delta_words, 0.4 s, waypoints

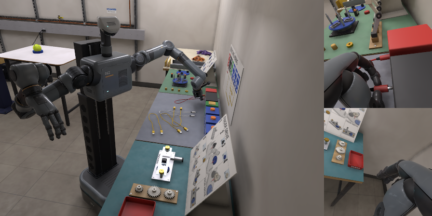R -399 473 711, 0 100 0, 78 0 -63, 96, tips 17 -13 122, 29 106 123, 6 107 125, -18 107 121. L 349 753 1616, 38 92 -2, 18 -9 -98, 0, tips 17 -34 107, 25 -55 108, 6 -45 63, -14 -43 57. Base. Camera 789, 2 46 89, 100 -4 0

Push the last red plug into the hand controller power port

R right 1 L left 11 up 1 away 1 tipaway 0t504492497i500507496m500500499r500500499 B500500500
